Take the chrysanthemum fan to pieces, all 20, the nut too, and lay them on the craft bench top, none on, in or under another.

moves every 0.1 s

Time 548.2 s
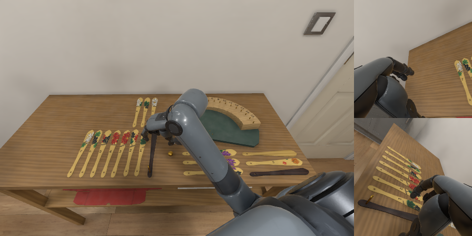C546 R484614331501600508406498533052t517500623i528594625m506544575r487540566e554624277 L378571300501600499542499409096t517513622i529394623m506393625r482393621e380581210 E475546

R525480489499508500500t500485501i501512501e492504487 L500500500
R520486492500507500500i501509499e456506471
R516490494499506500500t500495499e428502461
R509495495e444496473
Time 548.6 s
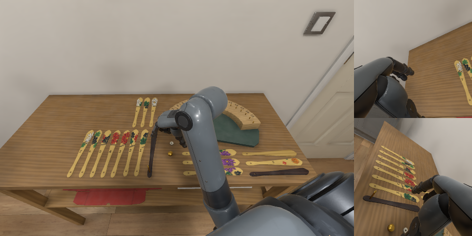C546 R492608328500600507409497542070t517488622i529605624m506544575r487540566e539625265 L378571300501600499542499409096t517513622i529394623m506393625r482393621e380581210 E475546

hold
hold
R501500500500500499500
hold
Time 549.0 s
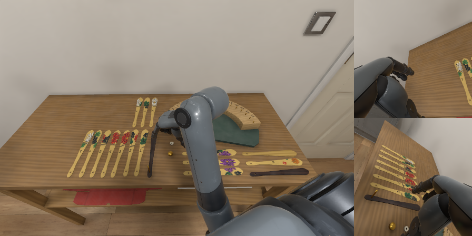C546 R493608327502600507409498542071t517487622i529605624m506544575r487540566e533625262 L378571300500600499542499409096t517513622i529394623m506393625r482393621e380581210 E475546

hold
R499497500e498497500 L500497500e500497500
R500491501e499490500 L501490500e500491500
R501484501e500483499 L501483500e500483500
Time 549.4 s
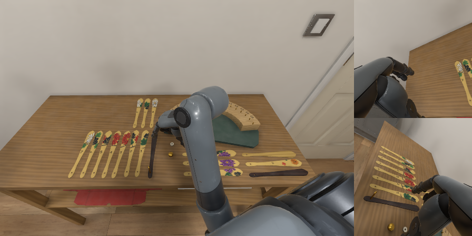C546 R493608328502600507409499542071t517487622i529605624m506544575r487540566e533626263 L378571300501600499542499409096t517513622i529394623m506393625r482393621e380582210 E475546

R501478500e499479501 L500478500e500478500
R500474499e497478504 L500474500e499476502
R500474499e498479504 L500474500e499477503
R500478500e500479502 L500478500e500479501
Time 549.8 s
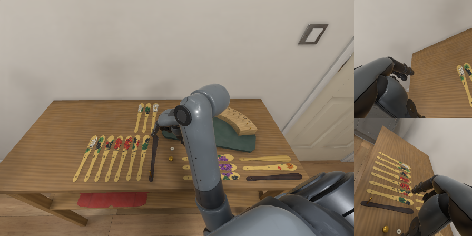C546 R493606328502600507409498542071t517487622i529605624m506544575r487540566e532625264 L378569300501600499542499409096t517513622i529394623m506393625r482393621e380581211 E475546

R500481500e500480500 L500480500e500481499
R500481500e500480499 L501481500e500481500
R500480500e500480500 L500480500e500480500
R500480500e500480500 L500480500e500480500
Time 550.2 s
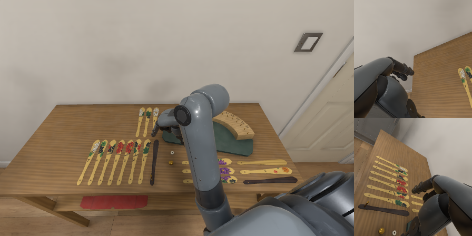C546 R493606328502600507409498542071t517487622i529605624m506544575r487540566e532625264 L378569300501600499542499409096t517513622i529394623m506393625r482393621e380581211 E475546

R500481500e500480500 L500480500e500480499
R500482500e501481499 L500481499e500481499
R500484500e502481496 L500484499e501483498
R500491500e503485494 L500491500e502488497
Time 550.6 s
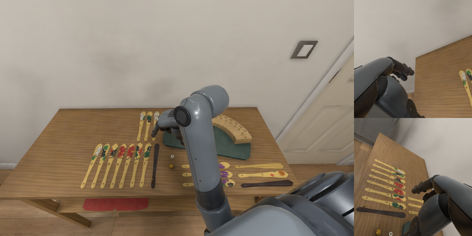C546 R493607328502600507409498542071t517487622i529605624m506544575r487540566e532625263 L378570300501600500542499409096t517513622i529394623m506393625r482393621e380581210 E475546

hold
R500500500
hold
hold
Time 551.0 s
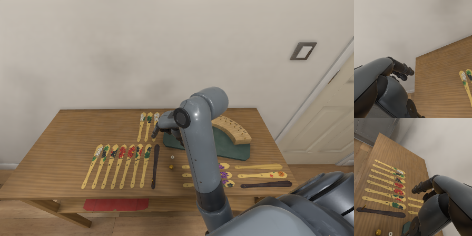C546 R493608328502600507409499542071t517487622i529605624m506544575r487540566e533625262 L378571300501600500542499409096t517513622i529394623m506393625r482393621e380581210 E475546

R501499500 L501499500
hold
hold
hold
R499500500 L499500500
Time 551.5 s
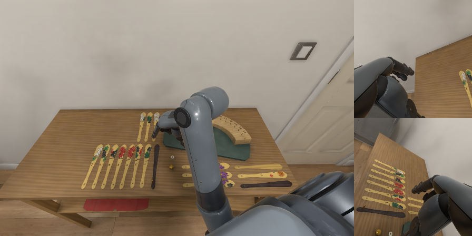C546 R493608328502600507409498542071t517487622i529605624m506544575r487540566e533625262 L378571300501600500542499409096t517513622i529394623m506393625r482393621e380581210 E475546

R500500500 L500500500
L500500499
L500500500
hold
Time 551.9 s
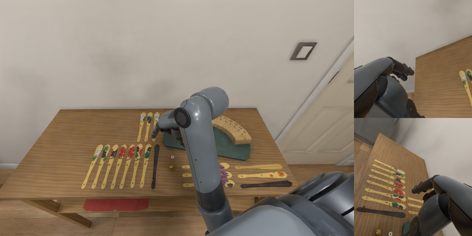C546 R493608328502600507409498542071t517487622i529605624m506544575r487540566e533625262 L378571300501600500542499409096t517513622i529394623m506393625r482393621e380581210 E475546

hold
hold
hold
